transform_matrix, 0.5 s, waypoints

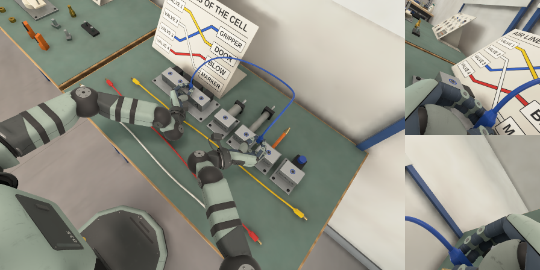R 651 -200 141, 99 7 -9, 7 -100 -1, 11, tips 12 26 104, 20 49 106, 5 49 104, -9 36 47. L 688 138 66, 99 -1 -11, -1 -100 2, 9, tips 15 -28 104, 22 -49 105, 9 -50 106, -8 -36 47. Base. Camera 292 -237 738, 37 26 -89, 68 -73 7
right matrix: 0.094 0.068 0.993 0.651 0.001 -0.998 0.068 -0.200 0.996 -0.005 -0.094 0.141; gripper: 0.011; thumb: 0.012 0.026 0.104; index: 0.020 0.049 0.106; middle: 0.005 0.049 0.104; ring: -0.009 0.036 0.047
left matrix: 0.112 -0.006 0.994 0.688 0.018 -1.000 -0.008 0.138 0.994 0.019 -0.112 0.066; gripper: 0.009; thumb: 0.015 -0.028 0.104; index: 0.022 -0.049 0.105; middle: 0.009 -0.050 0.106; ring: -0.008 -0.036 0.047
base: 0.000 0.000 0.000

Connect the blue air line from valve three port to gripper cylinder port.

right matrix: 0.095 0.068 0.993 0.652 0.002 -0.998 0.068 -0.199 0.995 -0.005 -0.095 0.141; gripper: 0.000; thumb: 0.014 0.048 0.096; index: 0.018 0.040 0.102; middle: 0.004 0.040 0.101
left matrix: 0.125 -0.012 0.992 0.688 0.016 -1.000 -0.014 0.135 0.992 0.017 -0.125 0.053; gripper: 0.000; thumb: 0.018 -0.063 0.085; index: 0.016 -0.031 0.097; middle: 0.004 -0.031 0.095; ring: -0.008 -0.035 0.048
